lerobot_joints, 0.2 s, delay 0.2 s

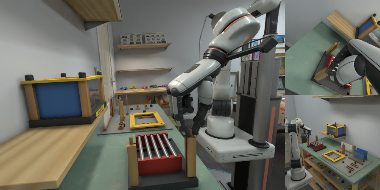R joints -59 9 87 -56 80 45, 447 453 172, -2 0 -100, 100 -1 -2, 0, tips 21 53 176, 23 78 178, 9 64 89, -14 61 79, -31 60 72. Torso joints 356. Base. Camera 599 813 342, -7 -98 -18, -100 8 -5
{"j1.pos": -59.1, "j2.pos": 8.5, "j3.pos": 87.4, "j4.pos": -56.1, "j5.pos": 80.1, "j6.pos": 45.1, "grip.pos": 0, "thumb_x.pos": 21.3, "thumb_y.pos": 53.3, "thumb_z.pos": 176.3, "index_x.pos": 22.9, "index_y.pos": 78.4, "index_z.pos": 178.3, "middle_x.pos": 9.5, "middle_y.pos": 64.4, "middle_z.pos": 89.2, "ring_x.pos": -14.3, "ring_y.pos": 60.9, "ring_z.pos": 79.3, "little_x.pos": -31.0, "little_y.pos": 59.5, "little_z.pos": 72.3, "t1.pos": 355.8, "forward.pos": 0.0, "left.pos": 0.0, "turn_left.pos": 0.0}

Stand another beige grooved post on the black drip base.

{"j1.pos": -59.2, "j2.pos": 8.5, "j3.pos": 88.1, "j4.pos": -56.0, "j5.pos": 79.5, "j6.pos": 45.8, "grip.pos": 0, "thumb_x.pos": 23.1, "thumb_y.pos": 64.8, "thumb_z.pos": 173.1, "index_x.pos": 24.9, "index_y.pos": 65.6, "index_z.pos": 173.6, "middle_x.pos": 9.4, "middle_y.pos": 63.7, "middle_z.pos": 89.3, "ring_x.pos": -14.9, "ring_y.pos": 60.8, "ring_z.pos": 79.1, "little_x.pos": -30.3, "little_y.pos": 59.2, "little_z.pos": 73.0, "t1.pos": 355.8, "forward.pos": -0.1, "left.pos": 0.0, "turn_left.pos": 0.0}
